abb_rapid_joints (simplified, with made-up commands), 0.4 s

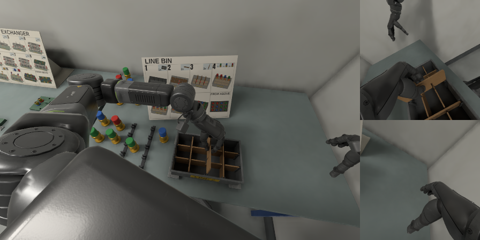R joints 64 78 -72 123 -127 61 -128, 426 -329 1025, 0 0 -100, 100 1 0, 96, tips 15 -12 123, 21 106 124, 4 106 125, -13 107 122, -28 104 102. L joints 57 47 -76 123 82 -52 -2, 289 32 981, -23 -14 -96, -27 96 -7, 1, tips 15 -38 124, 23 -54 125, 7 -53 125, -10 -42 59, -22 -41 54. Torso joints 395. Base. Head 28 56. Camera 54 32 1475, 49 26 -83, 47 -88 0
T_ROB_R: MoveAbsJ [63.5,78.0,-71.7,122.5,-126.8,60.8,-128.2], v10, fine, tool0;
T_ROB_R: g_MoveTo 96.0;
T_ROB_R: Set_thumb [15.0,-12.0,123.1];
T_ROB_R: Set_index [21.1,105.7,124.2];
T_ROB_R: Set_middle [4.0,106.2,125.3];
T_ROB_R: Set_ring [-12.5,106.7,121.6];
T_ROB_R: Set_little [-28.2,104.4,102.2];
T_ROB_L: MoveAbsJ [56.6,46.5,-75.6,123.0,81.8,-52.4,-2.1], v10, fine, tool0;
T_ROB_L: g_MoveTo 0.7;
T_ROB_L: Set_thumb [15.3,-37.8,124.4];
T_ROB_L: Set_index [23.3,-54.5,125.0];
T_ROB_L: Set_middle [6.6,-52.6,125.3];
T_ROB_L: Set_ring [-10.3,-41.6,59.3];
T_ROB_L: Set_little [-21.7,-41.2,53.8];
Set_torso [395.1];
Set_base [0.0,0.0,0.0];
Set_head [28.0,55.9];

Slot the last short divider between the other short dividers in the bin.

T_ROB_L: MoveAbsJ [55.7,46.9,-75.7,122.7,82.3,-51.2,-5.0], v20, fine, tool0;
T_ROB_L: g_MoveTo 0.0;
T_ROB_L: Set_thumb [15.4,-43.4,122.8];
T_ROB_L: Set_index [22.9,-52.4,124.3];
T_ROB_L: Set_middle [6.3,-49.8,124.1];
T_ROB_L: Set_ring [-10.5,-41.8,59.2];
T_ROB_L: Set_little [-20.9,-40.3,54.4];
Set_base [-0.1,-0.1,0.0];
